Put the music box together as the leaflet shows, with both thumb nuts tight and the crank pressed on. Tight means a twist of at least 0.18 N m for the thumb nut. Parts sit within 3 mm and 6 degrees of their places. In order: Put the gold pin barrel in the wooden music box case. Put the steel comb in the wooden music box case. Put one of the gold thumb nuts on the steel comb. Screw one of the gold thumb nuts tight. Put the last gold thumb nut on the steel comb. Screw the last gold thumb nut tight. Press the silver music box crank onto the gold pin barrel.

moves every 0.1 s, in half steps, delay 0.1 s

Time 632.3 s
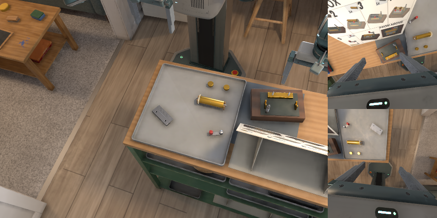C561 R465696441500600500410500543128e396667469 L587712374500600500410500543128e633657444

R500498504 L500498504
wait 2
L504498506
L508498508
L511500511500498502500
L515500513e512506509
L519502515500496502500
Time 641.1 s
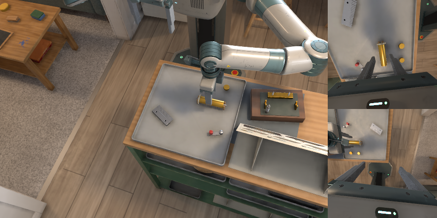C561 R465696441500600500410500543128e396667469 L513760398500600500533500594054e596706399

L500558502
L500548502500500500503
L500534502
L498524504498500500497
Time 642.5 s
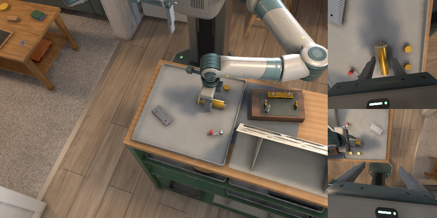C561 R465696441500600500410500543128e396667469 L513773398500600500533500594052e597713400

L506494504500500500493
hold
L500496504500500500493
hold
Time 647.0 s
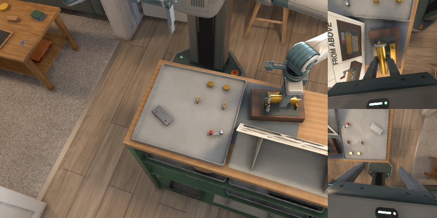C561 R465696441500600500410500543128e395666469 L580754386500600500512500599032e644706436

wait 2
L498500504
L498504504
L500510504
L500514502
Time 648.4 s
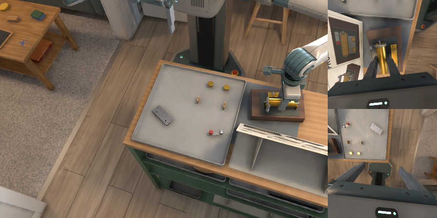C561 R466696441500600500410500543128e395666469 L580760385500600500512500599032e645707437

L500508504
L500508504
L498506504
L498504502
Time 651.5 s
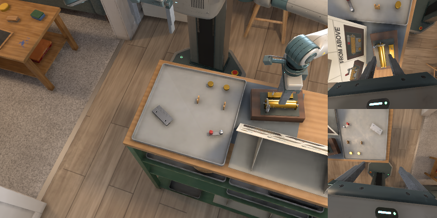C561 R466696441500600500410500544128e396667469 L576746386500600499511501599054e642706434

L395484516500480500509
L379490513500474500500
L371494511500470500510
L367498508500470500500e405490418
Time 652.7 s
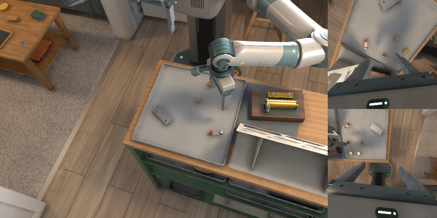C561 R465696441500600500410500543128e396667469 L518745389500600500467500594101e601698402

L370522497500474502505e380496465
L370524497498474502500
L370524497498474502504
L368522496498474502500
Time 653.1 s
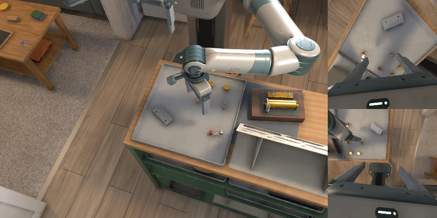C561 R465696441500600500410500543128e396667469 L497749388501600500453500588110e582697396

L370522497498474502504
L372526499498476502500
L380530499498478502500
L396540500500482500500
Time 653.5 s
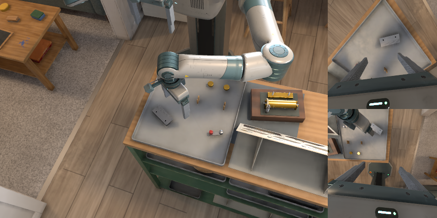C561 R465696441500600500410500543128e396667469 L477753387500600500441500581114e563697393

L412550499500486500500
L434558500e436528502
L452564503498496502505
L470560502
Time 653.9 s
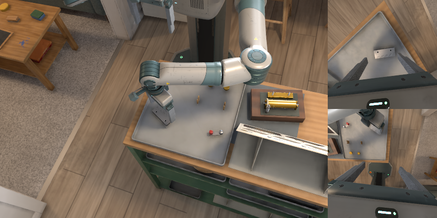C561 R465696441500600500410500543128e396667469 L463761387501600501435500576114e548701393

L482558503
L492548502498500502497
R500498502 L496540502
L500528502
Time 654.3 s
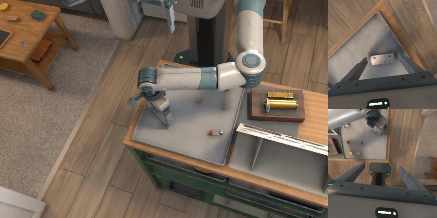C561 R465696441500600500410500543128e396667469 L460770387500600500435500576116e544706393

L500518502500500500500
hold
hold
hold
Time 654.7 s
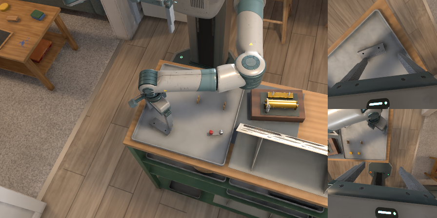C561 R465696441500600500410500543128e396667469 L460774387500600499435501576116e544708393

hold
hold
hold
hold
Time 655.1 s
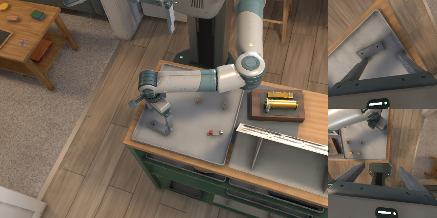C561 R465696441500600500410500544128e396667469 L460774387500600500435501576116e544708393

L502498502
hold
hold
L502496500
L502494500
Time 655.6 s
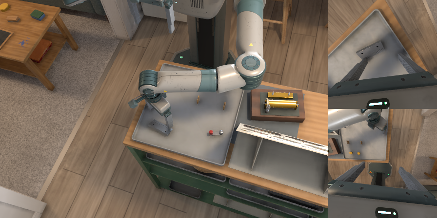C561 R465696441500600500410500543128e396667469 L460774387500600500435500576116e544708393

L502490500
L502488502
L500486502
L500486504
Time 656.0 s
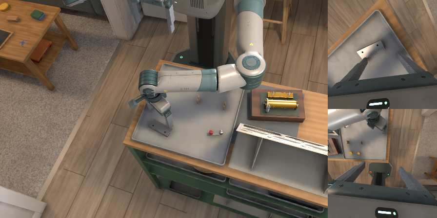C561 R465696441500600500410500543128e396667469 L460773387500600500435500576116e545708393

L500482504
L500480504
L500476502
L500474502
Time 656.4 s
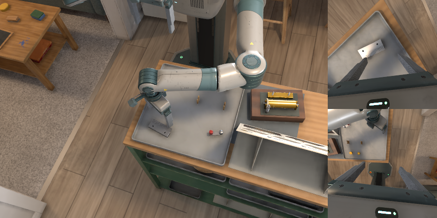C561 R465696441500600500410500543128e396667469 L460770387500600500435500576116e545707393

L500476502
L500480502
hold
hold
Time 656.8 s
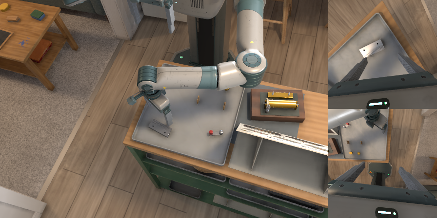C561 R465696441500600500410500543128e396667469 L460767387500600500435500576116e544705393

hold
hold
L500498496500496500500
L499498488500492500500
L496500472500482500500
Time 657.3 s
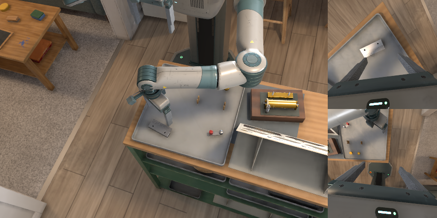C561 R465696441500600500410500543128e396667469 L460766386500600500434500575116e544705393

L492502457500476500500
L491502445500468500500e480498503
L491502441500466500500
L493506448498468500500
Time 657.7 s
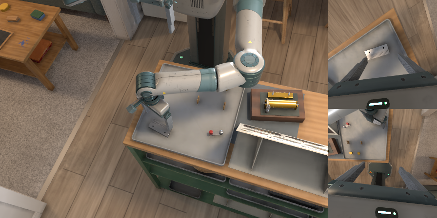C561 R465696441500600500410500543128e396667469 L459767379500600501425500566116e543705393

L492510457498474500500
L496518472
L497522484
L500524494498496502500
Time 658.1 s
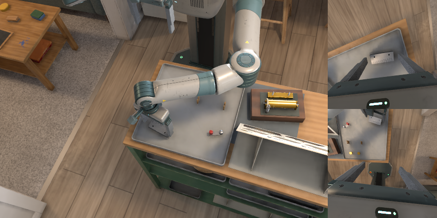C561 R465696441500600500410500543128e396666469 L458769373501600500417500555116e540705394

L500524500
L500520502
L500516502500500500500
hold
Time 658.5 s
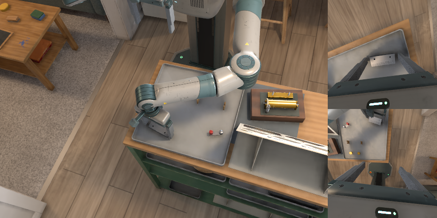C561 R465696441500600500410500543128e396666469 L458773372500600500416500554116e540708393

hold
hold
hold
L502502502500500500493
L502504504
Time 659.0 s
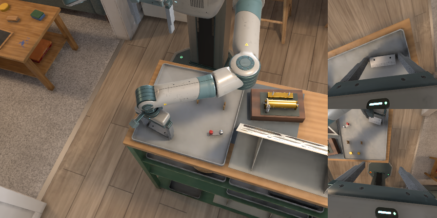C561 R465696441500600500410500543128e396666469 L458774372500600500416500554116e540708394

L502504504500500500493
hold
L502498502500500500493
hold
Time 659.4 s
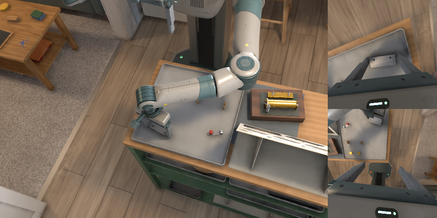C561 R465696441500600500410500543128e396666469 L458775372500600500416500554102e540709393

L500498502500500500493
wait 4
L500494502
L502490502
L502480502
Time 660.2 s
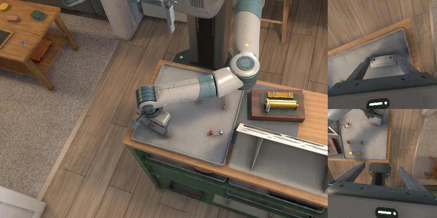C561 R465696441500600500410500543128e396666469 L458775372500600500416500554096e540709394

L504470502500502500500
L508458504498506500500
L514448509498514500500
L525442513500524500500
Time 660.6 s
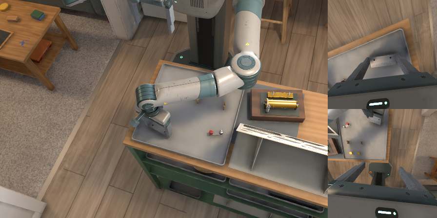C561 R465696441500600500410500543128e396666469 L458771372500600500417500555095e541707393

L533438518500534500500
L543434520500542500500
L549432523500546500500
L555434525500550498500
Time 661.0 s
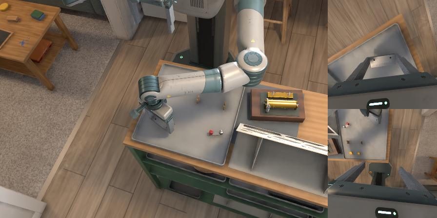C561 R465696441500600500410500543128e396666469 L463762374500600499427500568095e546703393

L561440526502550498500e554470499
L569452528502550498500
L578462529502550500500
L586472533500550500500
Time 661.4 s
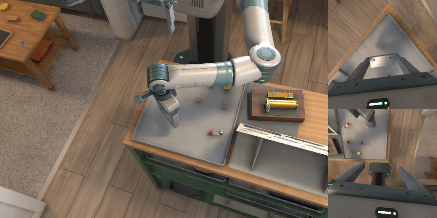C561 R465696441500600500410500543128e396666469 L472753378500600500448500585095e555698393

L590478533500550500500
L594482535500550498500
L594482535500550498500
L596482536500550498500
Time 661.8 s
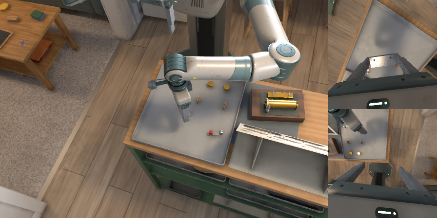C561 R465696441500600500410500543128e396666469 L486749383499600499473501596095e569697393

L594482535502550498500
L596482538502550498500
L594482537502550498500e589500523
L594482535500550500500
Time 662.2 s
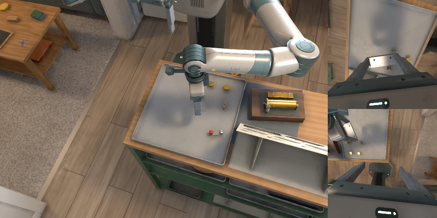C561 R465696441500600500410500543128e396666469 L501747388500600500501500600095e584698396

L594482533500550500500
L592484529500550500500
L591488525500550498500
L589492519500550498500
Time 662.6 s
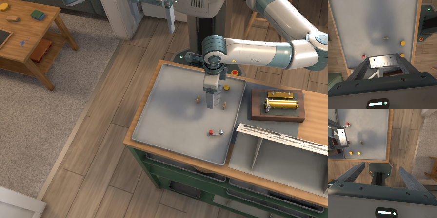C561 R465696441500600500410500543128e396666469 L516745393499600499529501596095e599698401

L587494515500550498500
L586496511500550500500
L586496509500550500500
L586496509500550498500
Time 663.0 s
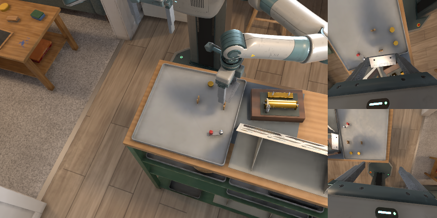C561 R465696441500600500410500543128e396666469 L530744395499600499554501584095e611700407

L586496507500550498500
L586496509500550498500
L586496509500552500500
L586496509500552500500
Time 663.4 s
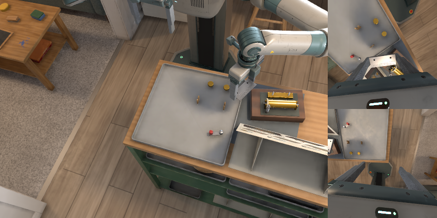C561 R465696441500600500410500543128e396667469 L544744396500600500575500566095e623702415

L586496509500550500500
L584498507500550498500
L584496507500550498500
L584498507500550498500
